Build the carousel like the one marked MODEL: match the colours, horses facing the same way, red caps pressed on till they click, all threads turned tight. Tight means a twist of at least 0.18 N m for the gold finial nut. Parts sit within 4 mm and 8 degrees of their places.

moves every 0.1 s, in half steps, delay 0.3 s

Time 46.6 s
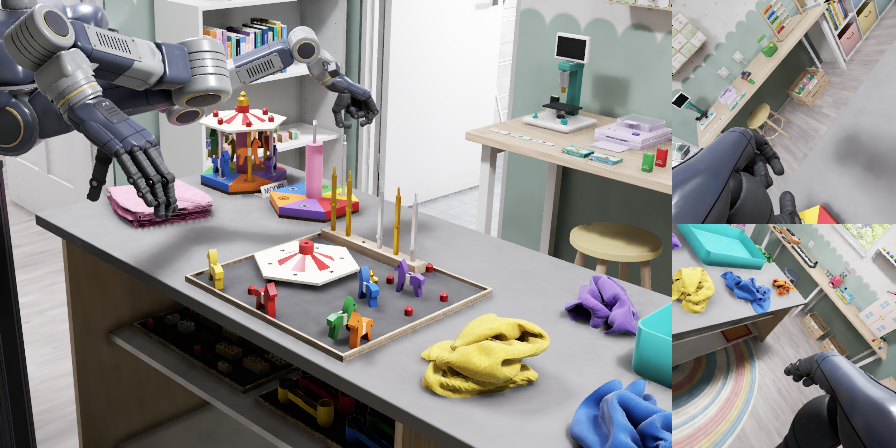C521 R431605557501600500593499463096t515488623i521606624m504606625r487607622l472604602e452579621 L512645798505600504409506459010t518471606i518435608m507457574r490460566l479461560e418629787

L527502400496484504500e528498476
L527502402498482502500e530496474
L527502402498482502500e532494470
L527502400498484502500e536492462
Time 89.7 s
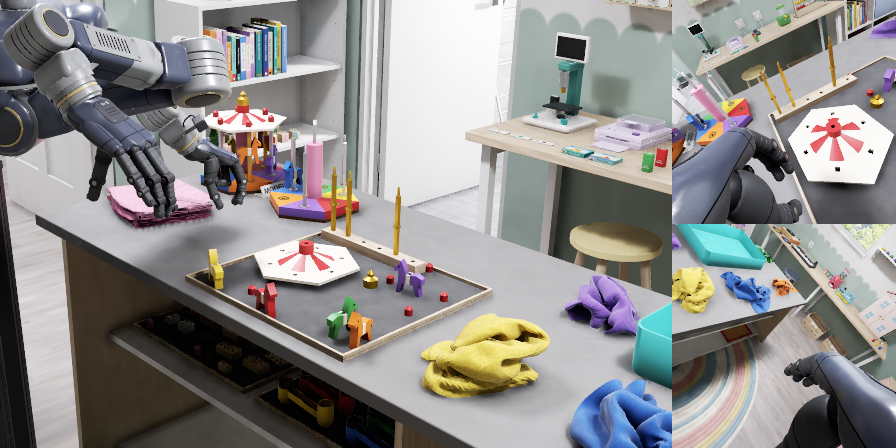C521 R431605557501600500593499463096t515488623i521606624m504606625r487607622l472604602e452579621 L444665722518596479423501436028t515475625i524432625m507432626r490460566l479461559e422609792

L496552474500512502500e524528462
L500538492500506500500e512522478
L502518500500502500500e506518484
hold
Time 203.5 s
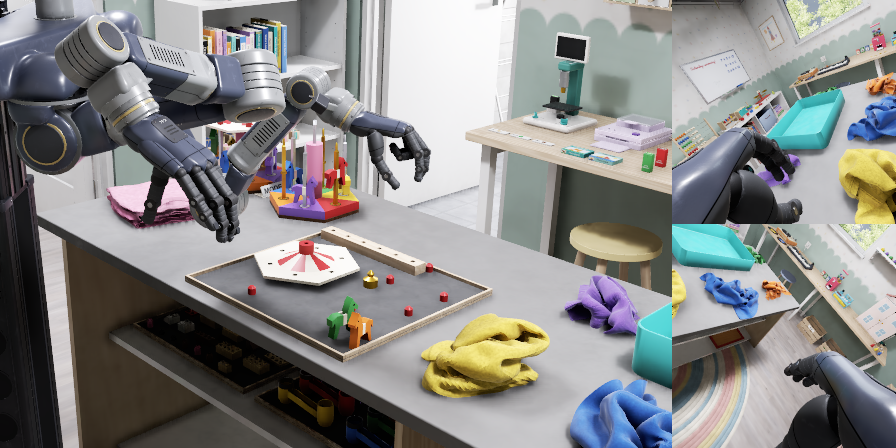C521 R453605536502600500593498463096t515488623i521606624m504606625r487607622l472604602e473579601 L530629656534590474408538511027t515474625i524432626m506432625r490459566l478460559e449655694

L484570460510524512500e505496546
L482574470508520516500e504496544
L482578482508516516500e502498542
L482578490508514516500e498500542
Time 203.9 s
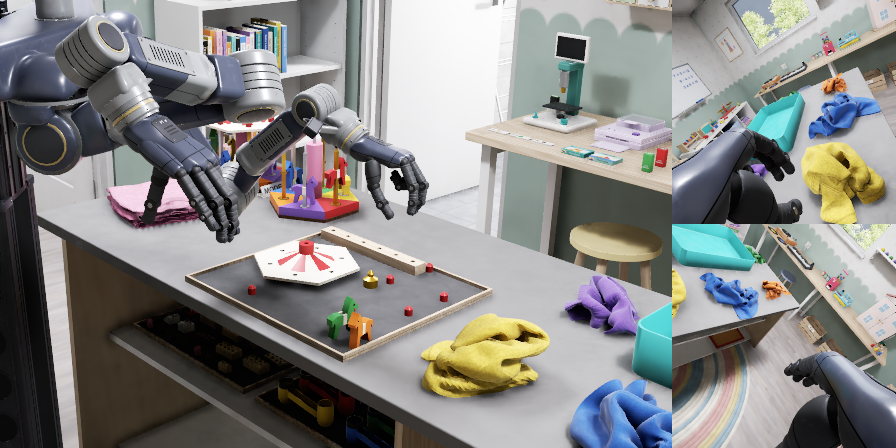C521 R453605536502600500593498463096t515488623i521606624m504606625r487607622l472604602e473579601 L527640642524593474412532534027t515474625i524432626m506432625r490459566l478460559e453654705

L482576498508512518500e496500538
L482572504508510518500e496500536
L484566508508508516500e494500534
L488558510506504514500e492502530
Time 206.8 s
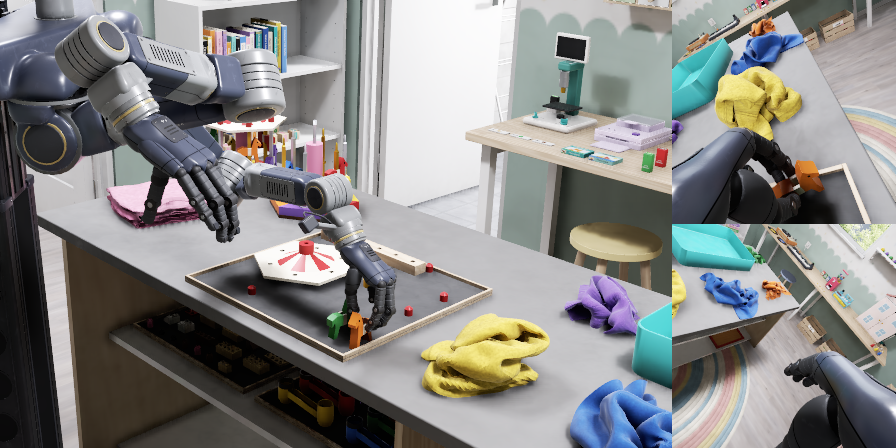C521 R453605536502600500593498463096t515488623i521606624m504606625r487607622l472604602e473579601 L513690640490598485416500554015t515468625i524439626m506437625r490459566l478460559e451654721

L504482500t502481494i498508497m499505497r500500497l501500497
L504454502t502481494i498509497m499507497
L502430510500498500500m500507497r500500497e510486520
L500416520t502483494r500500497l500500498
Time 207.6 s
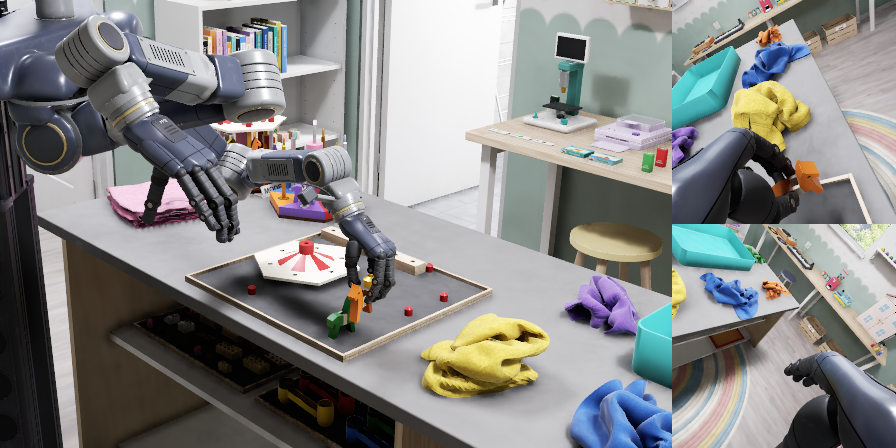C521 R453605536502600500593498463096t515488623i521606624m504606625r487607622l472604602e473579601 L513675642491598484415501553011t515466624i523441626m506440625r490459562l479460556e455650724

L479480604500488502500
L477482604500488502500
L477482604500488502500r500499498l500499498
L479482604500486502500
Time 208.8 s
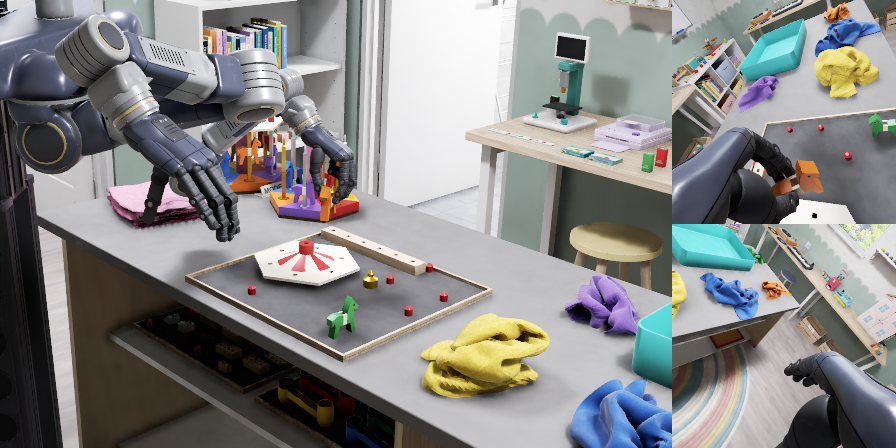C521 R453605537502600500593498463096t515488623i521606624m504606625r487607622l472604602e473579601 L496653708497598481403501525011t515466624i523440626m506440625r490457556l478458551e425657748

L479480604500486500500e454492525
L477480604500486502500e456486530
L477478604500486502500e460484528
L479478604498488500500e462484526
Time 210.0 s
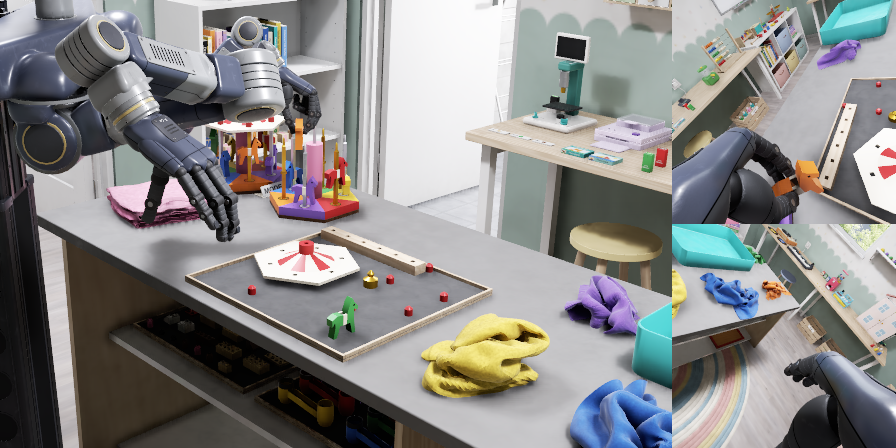C521 R453605537502600500593498463096t515488623i521606624m504606625r487607622l472604602e473579601 L479638778503598480400501494011t515466624i523440626m506440625r490457556l478458551e410645765

L477492600500486498500e468466524
L479500592500488500500e472468520
L485502574502490500500
L489504552502492500500
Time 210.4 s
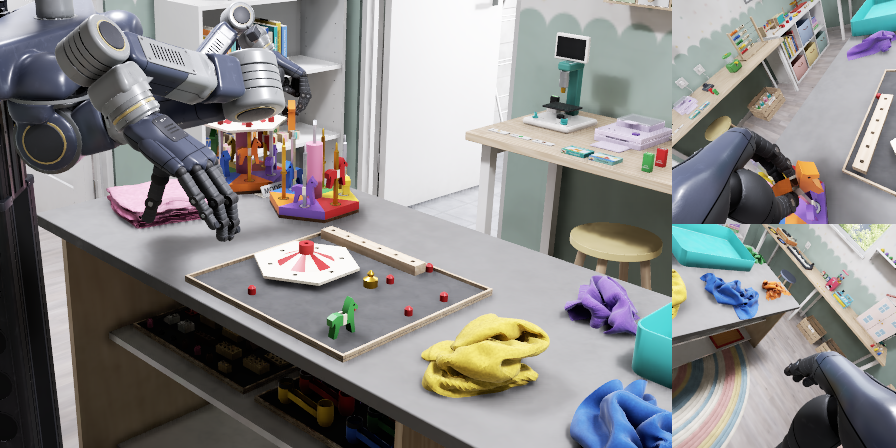C521 R453605537502600500593498463096t515488623i521606624m504606625r487607622l472604602e473579601 L473633801505598479401502483011t514466624i523441626m506440625r490457556l478458551e407636772

L496504526
hold
hold
hold
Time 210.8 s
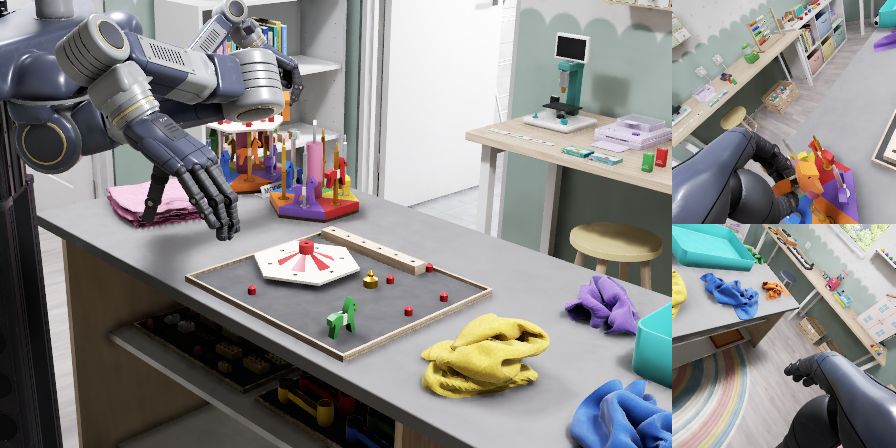C521 R453605537502600500593498463096t515488623i521606624m504606625r487607622l472604602e473579601 L468633818507598480403502475011t514466624i523441626m506440625r490457556l478458551e406630776

L504502500
hold
L504514500
L502536498
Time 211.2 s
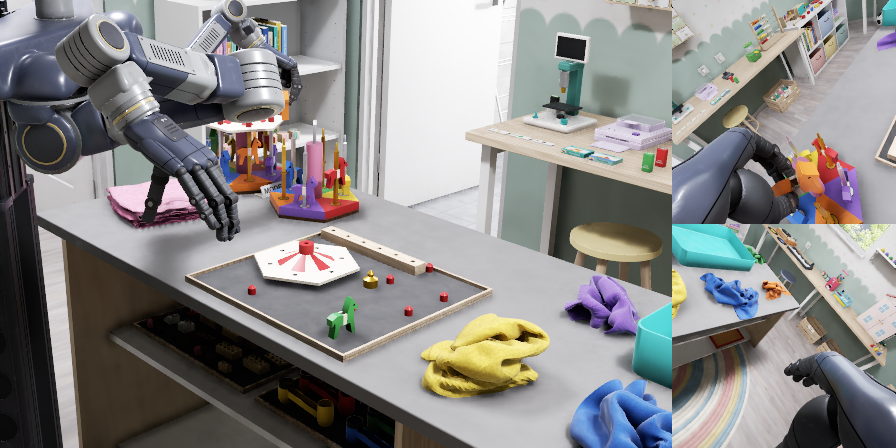C521 R453605537502600500593498463096t515488623i521606624m504606625r487607622l472604602e473579601 L468633819507598480403502475011t514466624i523441626m506440625r490457556l478458551e406630776

L502550498
L502554500
L502554500
L502556500
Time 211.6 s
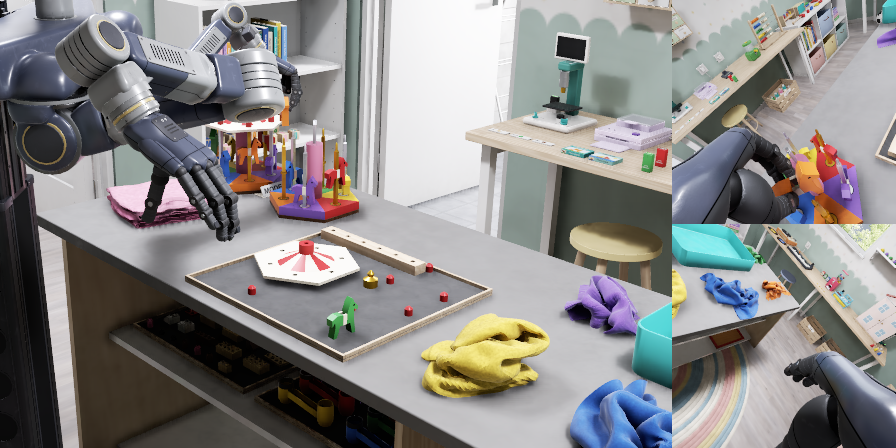C521 R453605537502600500593498463096t515488623i521606624m504606625r487607622l472604602e473579601 L468638819507598480403502475011t514466624i523441626m506440625r490457556l478458551e406632775

L502554500
L502546500
L504548500
L504558500e472524482
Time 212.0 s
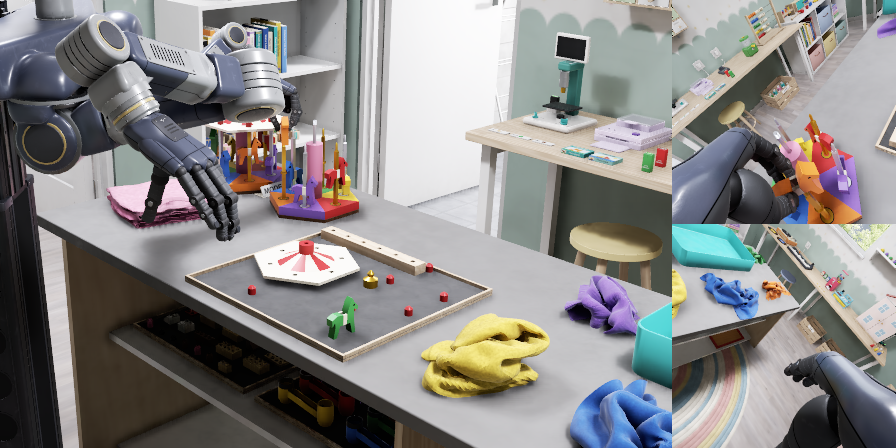C521 R453605537502600500593498463096t515488623i521606624m504606625r487607622l472604602e473579601 L468650819507598480403502475011t514466624i523441626m506440625r490457556l478458551e405638771

L502566498
L502564500
L504556500
L504540500
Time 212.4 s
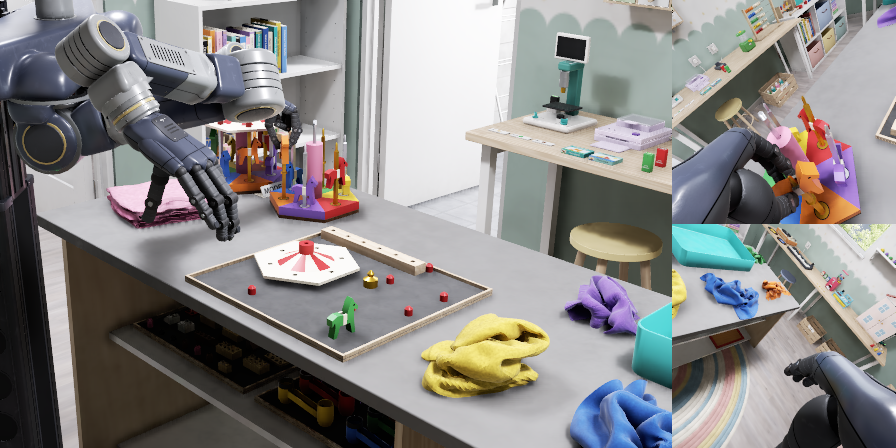C521 R453605537502600500593498463096t515488623i521606624m504606625r487607622l472604602e473579601 L468662819507598480403502475011t514466624i523441626m506440625r490457556l478458551e404643768

L502524500
hold
L502506498
hold
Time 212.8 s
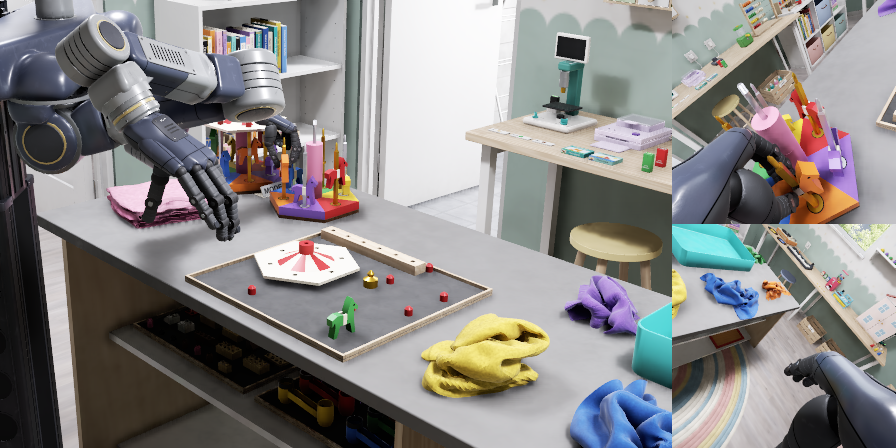C521 R453605537502600500593498463096t515488623i521606624m504606625r487607622l472604602e473579601 L468673819507598480403502475011t514466624i523441626m506440625r490457556l478458551e404647764

hold
L504504500t501491497i500505498m500504498
Lt500499500i500501500m500501500
L502504500t500501500i500499500m500499500
Lt500502500i499497500m500497500
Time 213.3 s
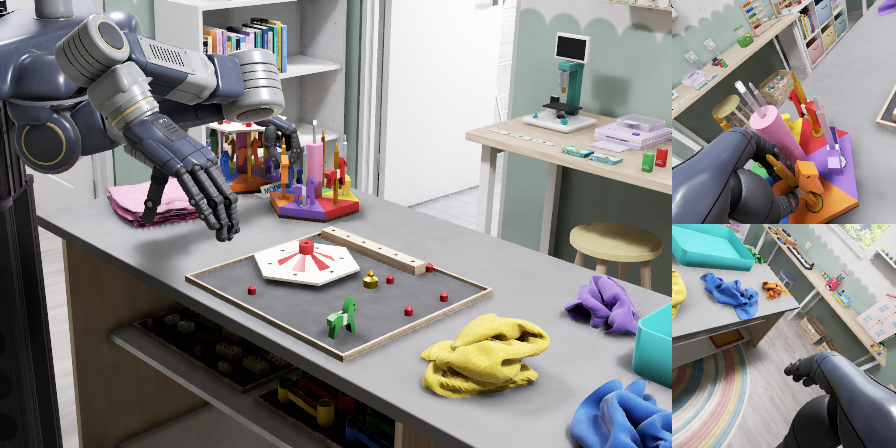C521 R453605537502600500593498463096t515488623i521606624m504606625r487607622l472604602e473579601 L468673819507598481403502475011t514466624i523441626m506440625r490457556l478458551e404648764

Lt500503500i499496500m500496500
hold
Li500497500m500499500r500501502l500501501
Lr500500504l501502503
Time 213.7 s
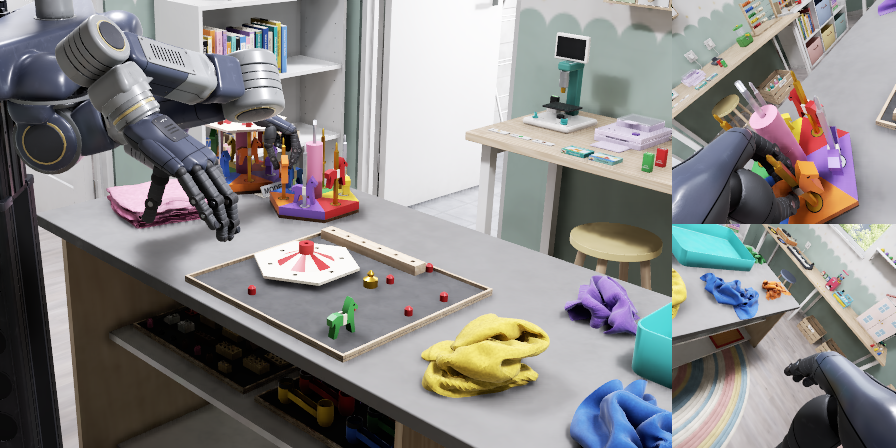C521 R453605537502600500593498463096t515488623i521606624m504606625r487607622l472604602e473579601 L468673819507598480403502475015t514468625i524439626m507438625r490457556l478458551e404648764

L502500500t501500500i501500500r500501504l501502506
L502498500r500502507l500500504
Ll500501503
Lr500501504l500500502
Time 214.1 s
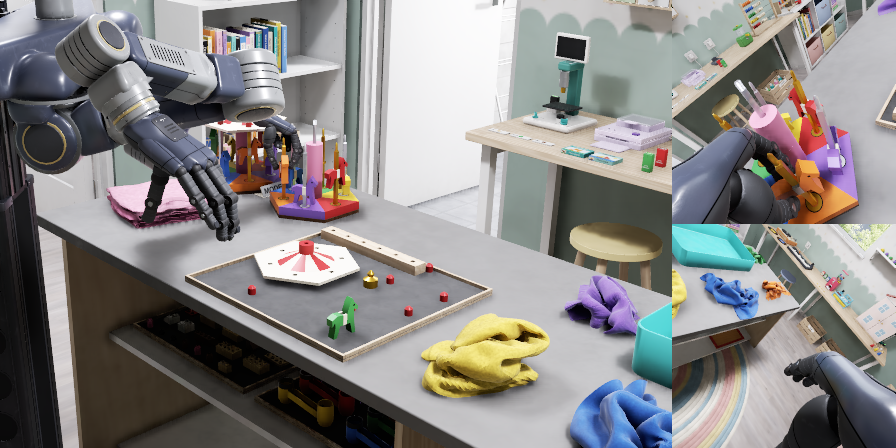C521 R453605537502600500593498463096t515488623i521606624m504606625r487607622l472604602e473579601 L468673819507598480403502475020t514471625i523435626m507435625r490458558l478459552e404648764

Lr500500502
Ll501500502
L504490498t500504500i500496499m500497500r500500501
L504468494
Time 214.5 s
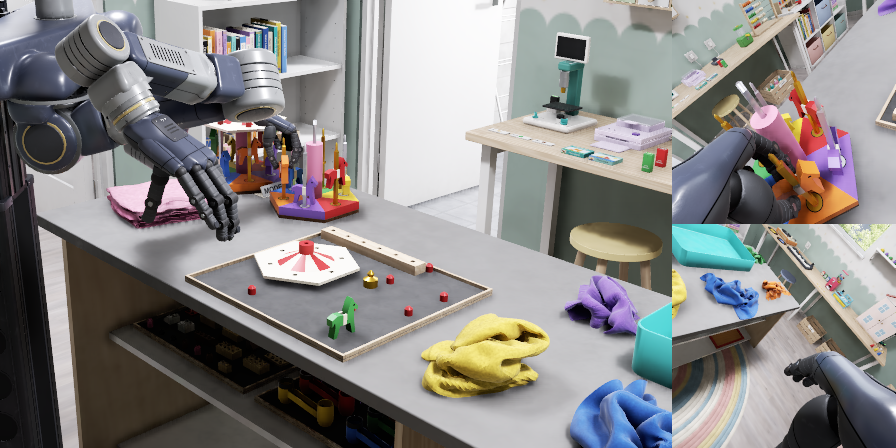C521 R453605537502600500593498463096t515488623i521606624m504606625r487607622l472604602e473579601 L468673819507598480403502475020t515470625i524436626m507436625r490460565l478460557e404647764

L504442490500502500500l500500501
L506420488i500499500
L508410476500504500500e482474522
L512414460500508502500e480476518
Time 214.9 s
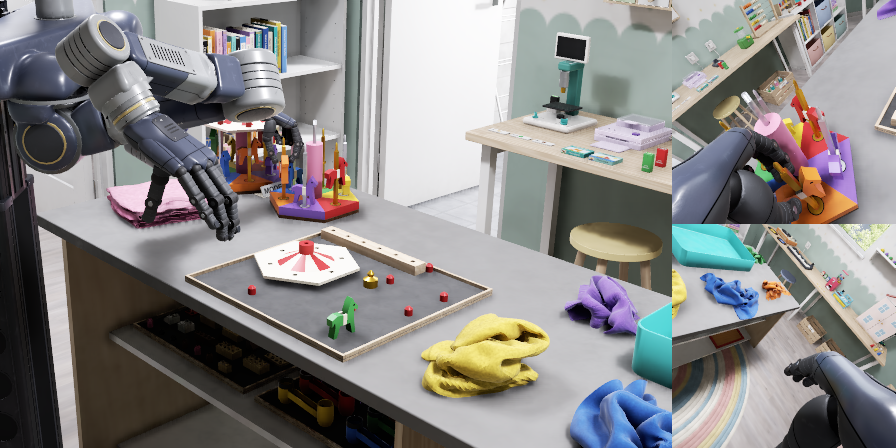C521 R453605537502600500593498463096t515488623i521606624m504606625r487607622l472604602e473579601 L468667818507598480403502475026t515474625i524433625m507433625r490460566l479461559e404647765

L517438438500512502500
L523476412500516500500
L527506398498520500500
L529514396498520502500
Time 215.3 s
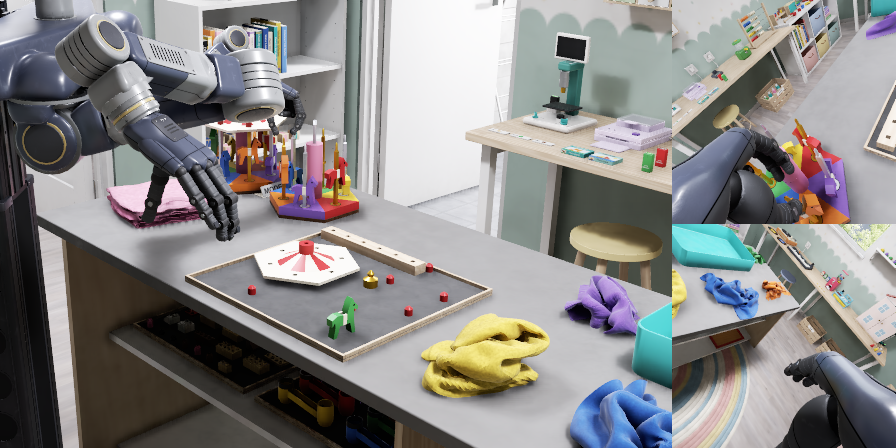C521 R453605537502600500593498463096t515488623i521606624m504606625r487607622l472604602e473579601 L470648811506598481402502480027t515474624i524432625m507433625r490460566l478461559e404641769

L527516396500520502500e486536468
L527518396500520500500e486534468
L527516396498520500500e490534466
L527516396498520500500e494532468
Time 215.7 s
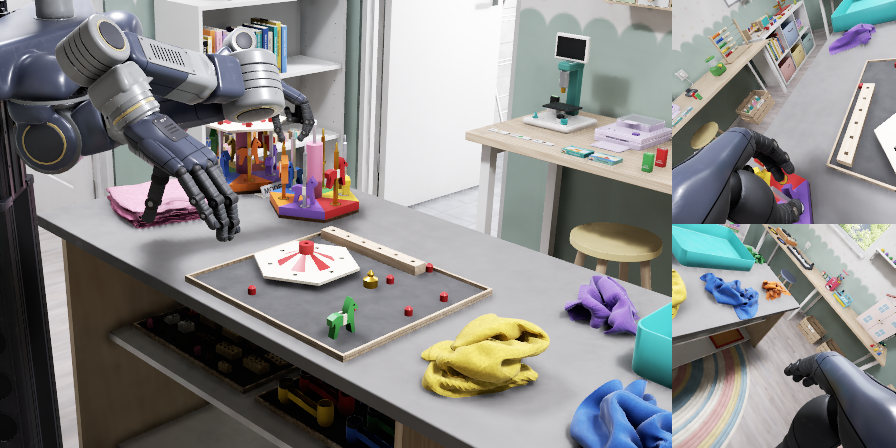C521 R453605537502600500593498463096t515488623i521606624m504606625r487607622l472604602e473579601 L475648789503598480400501494027t515474624i524432625m507433625r490460566l478461559e406647764

L527518396500520500500e496530468
L527518396500520500500e498526468
L527516396500520502500e498522470
L527516398500520502500e502520472
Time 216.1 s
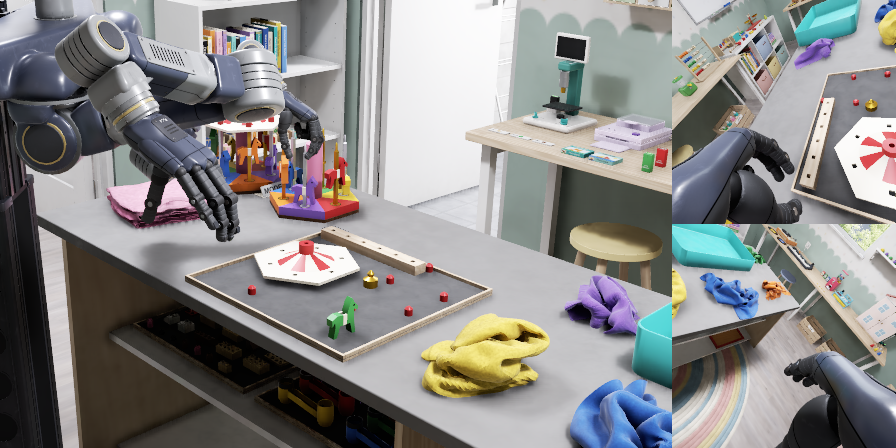C521 R453605537502600500593498463096t515488623i521606624m504606625r487607622l472604602e473579601 L480651765500598481400502510027t515474624i524432625m507433625r490460566l478461559e408653758

L527516398498518500500e502520472
L527516396498518500500
L529516396500520500500
L529516396500520500500
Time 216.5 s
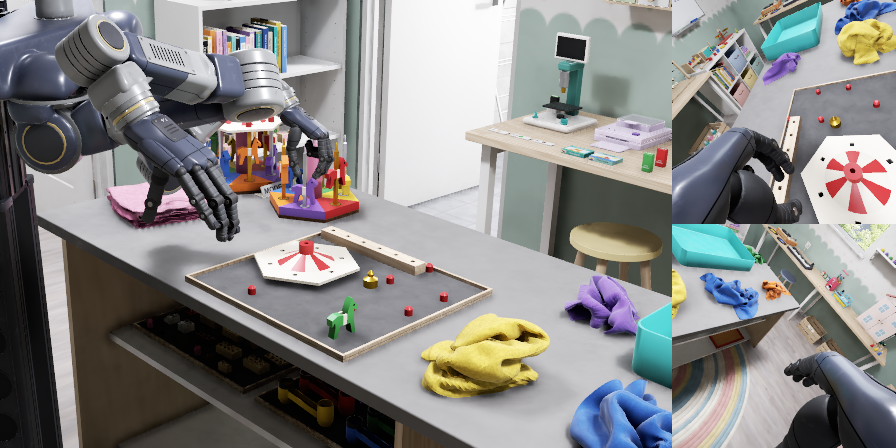C521 R453605537502600500593498463096t515488623i521606624m504606625r487607622l472604602e473579601 L485655742496598482403500525027t515474624i524432625m507433625r490460566l478461559e412657752

L527516396500520500500
L527518398500520500500e514508484
L527518398498520500500e518504486
L527516396498518500500e524502484
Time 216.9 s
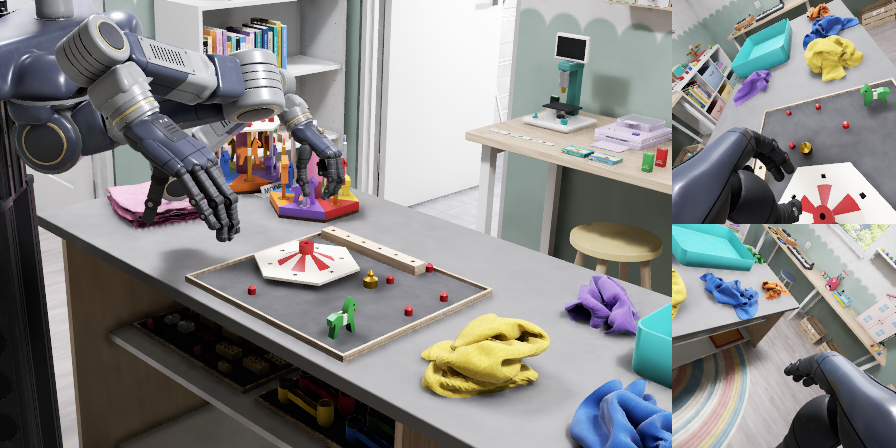C521 R453605537502600500593498463096t515488623i521606624m504606625r487607622l472604602e473579601 L491658719493598483408500539027t515474624i524432625m507433625r490460566l478461559e418659748

L527516396500518498500e528500482
L527516396500520498500e534496480
L527518396500520500500e538492478
L529518396500520500500e540490476
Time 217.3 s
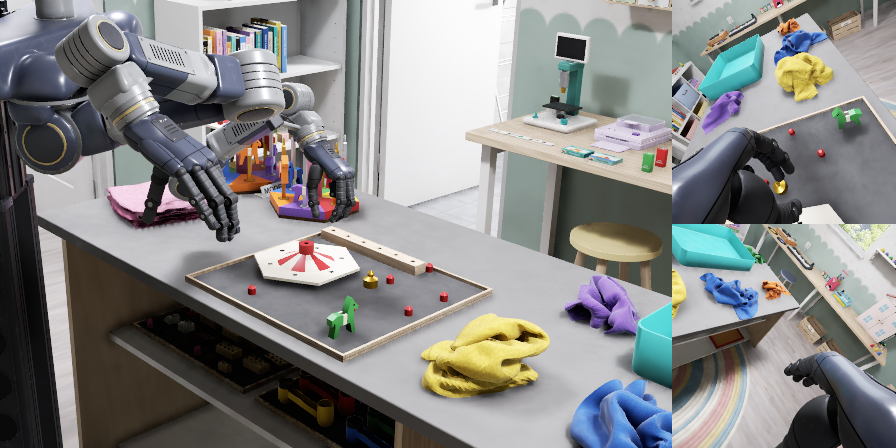C521 R453605537502600500593498463096t515488623i521606624m504606625r487607622l472604602e473579601 L496661695490598484415500553027t515474624i524432625m507433625r490460566l478461559e427658745

L529518396500520500500e544488472
L527518396500520500500e544488466
L525526402500518498500e536490464
L523538414498516498500e522496468
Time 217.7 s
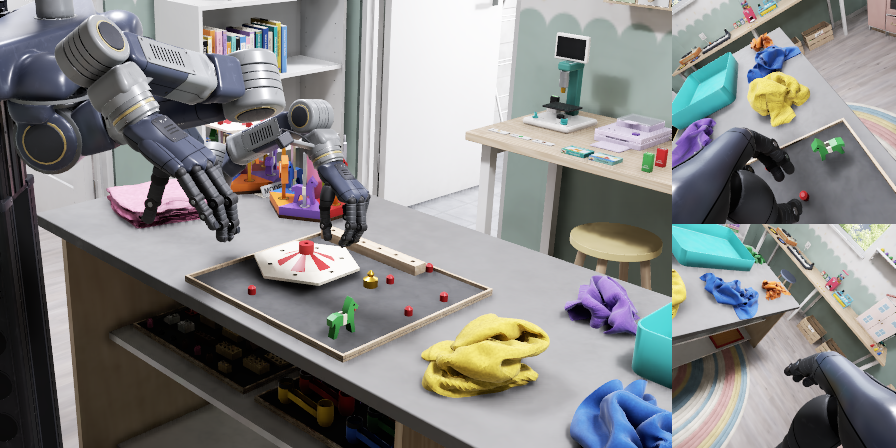C521 R453605537502600500593498463096t515488623i521606624m504606625r487607622l472604602e473579601 L501664672488598487424499565027t515474624i524432625m507433625r490460566l478461559e440654740

L519548438498512500500
L512552468
L508542490
L504522500
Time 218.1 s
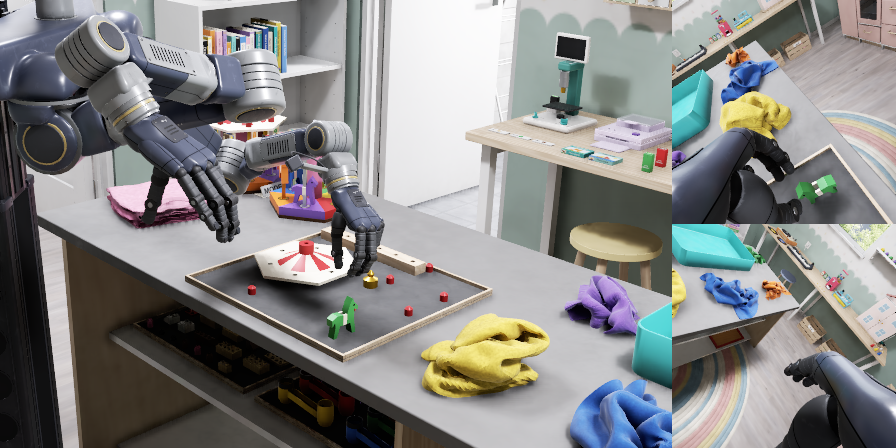C521 R453605536502600500593498463096t515488623i521606624m504606625r487607622l472604602e473579601 L506670652486598489434499575027t515474624i524432625m507433625r490460566l478461559e451650731

L504508502500502498500
hold
hold
L504520500
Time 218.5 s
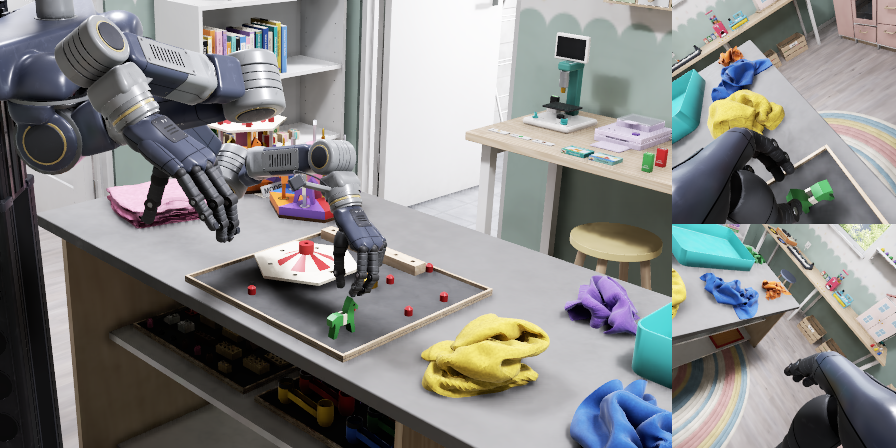C521 R453605536502600500593498463096t515488623i521606624m504606625r487607622l472604602e473579601 L506677649487598489435500576027t515474624i524432625m507433625r490460566l478461559e451652728

L504538498500498502500
L504550498
L504554500t500495500i500503500m500504500
L504548500t500494500i500504500m500505500
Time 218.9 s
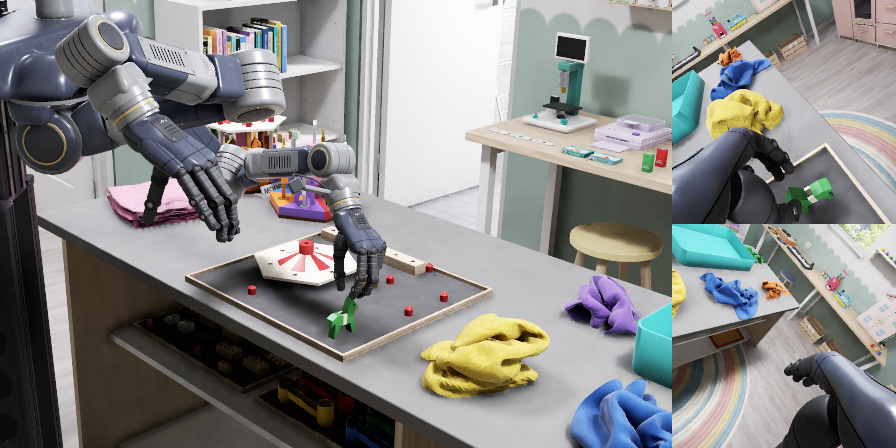C521 R453605536502600500593498463096t515488623i521606624m504606625r487607622l472604602e473579601 L506679649487598489435500576027t515474624i524432625m507433625r490460566l478461559e450652728

L504536500i500504500m500505500
L504522500t500495500i500504500m500505500
L504510500t500495500i500504500m500505500
Lt500495500i500504500m500505500
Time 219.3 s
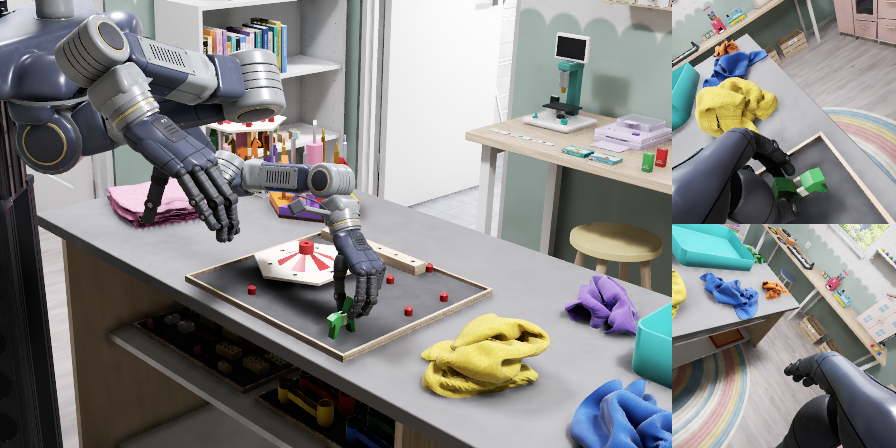C521 R453605536502600500593498463096t515488623i521606624m504606625r487607622l472604602e473579601 L506689649486598488434500575019t515470625i524435625m507436625r490460566l478461559e447655727

Lt500500499i500505500m500500499
L504506500t500495498i499501499m499503498
Lt501488496i499503498m499505497r500500498l501500498
L504508500t502481494i499505498m499508497r500500497
